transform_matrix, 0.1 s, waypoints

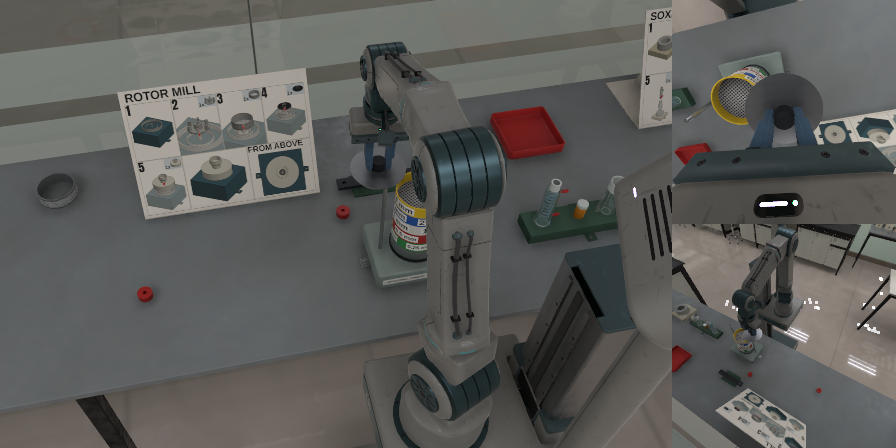R 79 -421 325, 1 0 -100, 99 -10 1, 25. Base. Camera 333 424 1238, -12 -61 -78, -98 20 0
matrix: 0.101 0.995 0.006 0.079 0.995 -0.102 0.001 -0.421 0.002 0.006 -1.000 0.325; gripper: 0.025
base: 0.000 0.000 0.000

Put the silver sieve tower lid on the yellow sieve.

matrix: 0.113 0.994 0.002 0.014 0.994 -0.113 0.003 -0.430 0.003 0.002 -1.000 0.322; gripper: 0.000
base: 0.000 0.000 -0.001
